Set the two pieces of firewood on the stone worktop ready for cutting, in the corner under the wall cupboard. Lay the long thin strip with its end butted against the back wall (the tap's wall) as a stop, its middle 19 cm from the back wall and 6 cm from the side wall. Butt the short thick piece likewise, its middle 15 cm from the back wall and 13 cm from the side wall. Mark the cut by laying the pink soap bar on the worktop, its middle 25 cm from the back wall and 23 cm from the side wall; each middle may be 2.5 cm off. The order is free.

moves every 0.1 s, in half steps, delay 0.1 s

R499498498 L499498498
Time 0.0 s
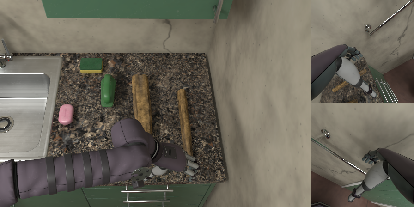C557 R549709248500600500600500504114t515476637i521609641m504609641r487610636l472611618e470647170 L514720328500600500400500496114t515524637i521391641m504391641r487390636l472389618e407654289

Lm500502500
Li498500500m500520499r500512501l500503502
Li496500500m500553482r501549491l498528508
Li495500500m502566459r502571464l501567494
Li496500500m503550444r504561438l505576460
Lr503530450l507547439
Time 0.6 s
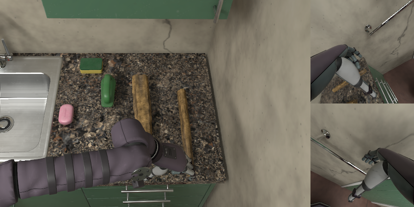C557 R549709248500600500600500504114t515476637i521609641m504609641r487610636l472611618e470647170 L514720328500600500400500496088t515525637i517391641m505453612r489452614l471440622e407654289

Lr501506471l504513453
Lm500501494r500500490l502498482
Lt500499500i500501500l501499494
L501502504t500497501i500504501m500500498r500500497
L504510516t500491503i500510502m500500497r500500497
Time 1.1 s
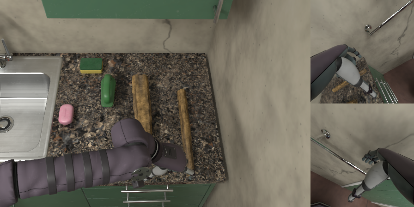C557 R549709248500600500600500504114t515476637i521609641m504609641r487610636l472611618e470647170 L514720328500600500400500496081t515525637i515391641m507465580r491468571l478469564e407654289

L511522539501500498500t500493503i500504501m500500499r500500499
L520536565t500486504i500511501m500500498r500500498l500499498
L526550585501500496500t500497500i500500498m500500502r500500501l500499500
L531558599t500499499i500501498
L533562606501500496500i500500499l500501501
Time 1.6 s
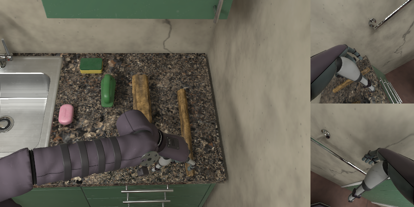C557 R549709248500600500600500504114t515476637i521609641m504609641r487610636l472611618e470647170 L518727339501600500400501496065t515513641i515401641m507465579r491468569l478468562e413653294

L533564610501498496500t500500499i500506500
L533564612502498494500t500492499i500511500
L532564610t500491501i500510500m500500498r500500499l500500499
L532562610t500496500i500504500m500500499r500500501l500499500
L532560610503500497500t500494498i500506498m500501500
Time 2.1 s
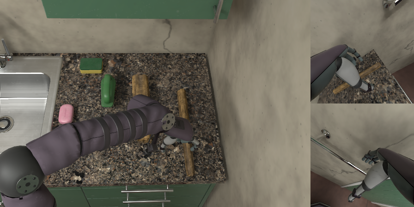C557 R549709248500600500600500504114t515476637i521609641m504609641r487610636l472611618e470647170 L525741362503600499400503496053t515506640i515411641m507465579r491468569l478469562e434652305

L535558613504500495500t500493495m500500501l500500501
L537558613504500493500t500491492i500506495
L535560611502500492500t500489486i500506493
L531562604t499495493i499506491
L526552587500500494500t499494490i499504492
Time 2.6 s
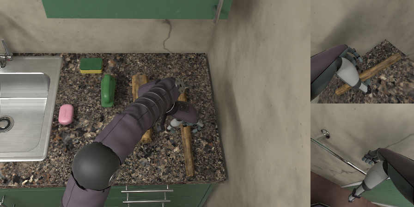C557 R549709248500600500600500504114t515476637i521609641m504609641r487610636l472611618e470647170 L532753385505600500400505496035t516493629i515420634m507465580r491468571l478468563e470659311

L519540562i500504493
L511522539t500497497i500502499
Lt500493499i501508497m500500497r500500497l500500498
L501502504t500499500i500501500m499500500r500500499l500500499
Lt501495499i501505498m500500498r500500498l500500498
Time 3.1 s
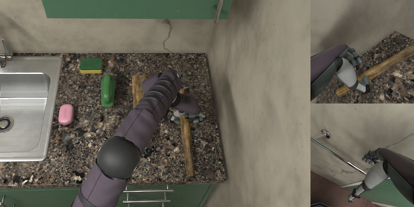C557 R549709248500600500600500504114t515476637i521609641m504609641r487610636l472611618e470647170 L536760396507600500400507496025t515487623i515428626m507465578r491468569l478468562e481670320

Lt500504499i500498497m500500502r500500501l500500501
hold
hold
hold
L497494497
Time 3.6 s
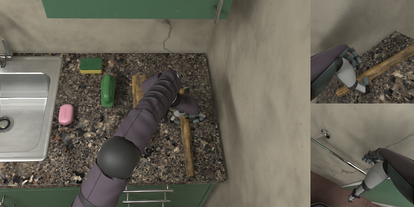C557 R549709248500600500600500504114t515476637i521609641m504609641r487610636l472611618e470647170 L536760396508600500400508496028t515490622i515427622m506465580r491468570l478468563e481670320

hold
L497494497
hold
hold
L499508498
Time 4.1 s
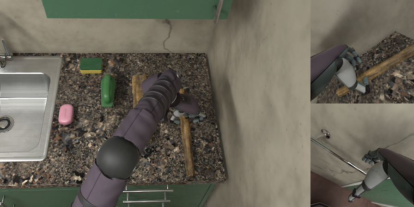C557 R549709248500600500600500504114t515476637i521609641m504609641r487610636l472611618e470647170 L536760396508600500400508496029t515490622i515427622m506465580r491468570l478468563e480670320

L501520498
L501544498
L502560501
L500568500
L501566498
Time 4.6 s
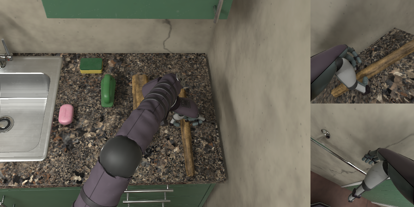C557 R549709248500600500600500504114t515476637i521609641m504609641r487610636l472611618e470647170 L536767396508600500400508496029t515490622i515427622m506465580r491468570l478468563e482672322

L499552498
L499538498
L498520499
hold
hold
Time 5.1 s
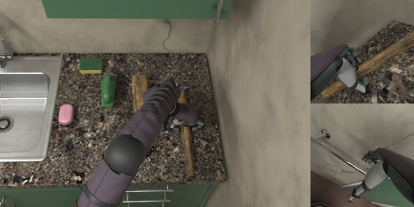C557 R549709248500600500600500504114t515476637i521609641m504609641r487610636l472611618e470647170 L537775396508600500400508496029t515490622i515427622m507465577r491468570l478468563e484676325

L494510498
hold
Lm500500504
Lt500495500i500505500
hold
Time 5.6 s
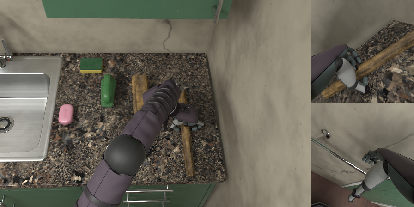C557 R549709248500600500600500504114t515476637i521609641m504609641r487610636l472611618e470647170 L537775396508600501400508496029t515490622i515427622m507464576r491468570l478468563e484676325

Lt500495500i500505500
Lt500496500i500505500
Li500505500
Lt500497500i500505500
Lt501498500i500499500
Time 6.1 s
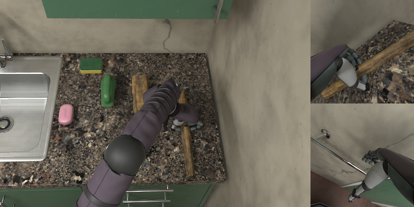C557 R549709248500600500600500504114t515476637i521609641m504609641r487610636l472611618e470647170 L537775396508600501400508496018t515482622i515434623m507464577r491468570l478468563e484676325

Lt500501500i500501500
Lt500500499i500503499m500500502l500500499
Lt500499499i501505498m500500499r500499497l500499497
Lm500500498r500500496l500500497
Lt501497500i501506499m500500497r500500496l500500497
